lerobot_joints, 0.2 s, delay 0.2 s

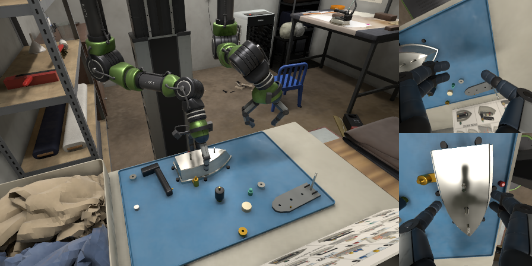R joints -42 -11 102 -29 -62 -131, 380 -14 857, -1 1 -100, -100 1 1, 91, tips 0 -54 145, 12 54 147, -12 53 147. L joints -16 -9 116 -40 -97 -108, 418 199 955, 0 0 -100, 43 90 0, 53, tips 0 36 134, 12 -34 134, -12 -35 135. Torso joints 749. Base. Camera 975 -220 1419, -76 26 -59, 36 93 -4
{"right_j1.pos": -41.8, "right_j2.pos": -10.9, "right_j3.pos": 101.5, "right_j4.pos": -28.6, "right_j5.pos": -62.2, "right_j6.pos": -130.6, "right_grip.pos": 72, "right_thumb_x.pos": 0.0, "right_thumb_y.pos": -54.4, "right_thumb_z.pos": 145.0, "right_index_x.pos": 11.5, "right_index_y.pos": 53.6, "right_index_z.pos": 146.5, "right_middle_x.pos": -11.5, "right_middle_y.pos": 52.9, "right_middle_z.pos": 146.5, "left_j1.pos": -15.6, "left_j2.pos": -8.9, "left_j3.pos": 116.0, "left_j4.pos": -39.6, "left_j5.pos": -96.8, "left_j6.pos": -108.4, "left_grip.pos": 42, "left_thumb_x.pos": 0.0, "left_thumb_y.pos": 35.7, "left_thumb_z.pos": 133.5, "left_index_x.pos": 11.5, "left_index_y.pos": -34.1, "left_index_z.pos": 133.9, "left_middle_x.pos": -11.5, "left_middle_y.pos": -34.6, "left_middle_z.pos": 134.6, "t1.pos": 749.0, "forward.pos": 0.0, "left.pos": 0.0, "turn_left.pos": 0.0}

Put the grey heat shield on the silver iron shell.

{"right_j1.pos": -39.0, "right_j2.pos": -12.5, "right_j3.pos": 106.6, "right_j4.pos": -28.3, "right_j5.pos": -65.1, "right_j6.pos": -132.4, "right_grip.pos": 72, "right_thumb_x.pos": 0.0, "right_thumb_y.pos": -55.2, "right_thumb_z.pos": 144.9, "right_index_x.pos": 11.5, "right_index_y.pos": 54.0, "right_index_z.pos": 146.5, "right_middle_x.pos": -11.5, "right_middle_y.pos": 53.3, "right_middle_z.pos": 146.5, "left_j1.pos": -14.2, "left_j2.pos": -7.0, "left_j3.pos": 112.5, "left_j4.pos": -37.9, "left_j5.pos": -91.3, "left_j6.pos": -112.8, "left_grip.pos": 41, "left_thumb_x.pos": 0.0, "left_thumb_y.pos": 35.4, "left_thumb_z.pos": 132.4, "left_index_x.pos": 11.5, "left_index_y.pos": -33.5, "left_index_z.pos": 132.7, "left_middle_x.pos": -11.5, "left_middle_y.pos": -34.2, "left_middle_z.pos": 133.3, "t1.pos": 749.0, "forward.pos": 0.0, "left.pos": -0.1, "turn_left.pos": 0.0}
